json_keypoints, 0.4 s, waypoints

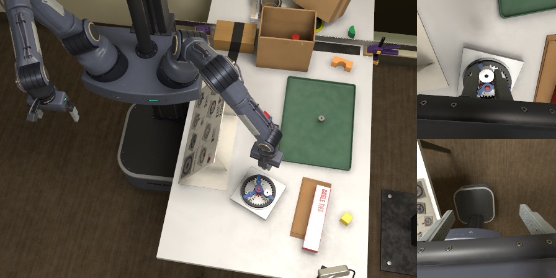R 409 -177 439, 0 0 -100, 0 -100 0, 110. L 368 507 116, 0 0 -100, 30 95 0, 23. Base. Camera 1100 454 1792, -44 -9 -90, -13 99 -4
{"right": {"points": [409.0, -176.4, 558.6, 408.9, -111.6, 438.5, 408.9, -241.6, 438.6]}, "left": {"points": [368.2, 507.7, 236.5, 374.7, 528.1, 116.4, 361.6, 486.7, 116.6]}, "base": [0.0, 0.0, 0.000]}

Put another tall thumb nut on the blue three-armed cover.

{"right": {"points": [409.0, -176.9, 558.5, 408.9, -111.9, 438.5, 408.9, -241.9, 438.5]}, "left": {"points": [402.1, 491.1, 207.3, 402.0, 501.0, 87.3, 402.8, 481.0, 87.4]}, "base": [0.0, 0.1, 0.000]}
